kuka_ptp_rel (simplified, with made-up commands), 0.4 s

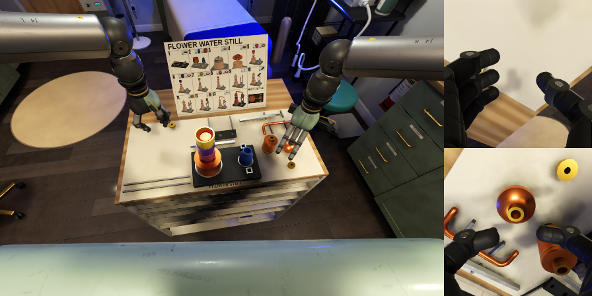R joints 107 43 -124 101 -66 7 0, 529 -277 958, 0 -1 -100, -83 56 0, 35, tips 0 -27 129, 23 103 129, 0 25 130, -23 102 129. L joints 109 36 -121 95 -68 13 98, 566 237 993, 0 0 -100, -66 75 0, 39, tips 0 29 145, 23 -27 147, 0 -28 146, -23 -28 147. Torso joints 802. Base. Head -1 57. Camera 126 -1 1515, 54 -1 -84, -1 -100 0

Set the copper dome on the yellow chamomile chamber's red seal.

R: PTP_REL {A1 -0.20, A2 -0.20, A3 -0.39, A4 -0.17, A5 0.52, A6 -0.13, A7 0.03}
L: GRIP(39.8)
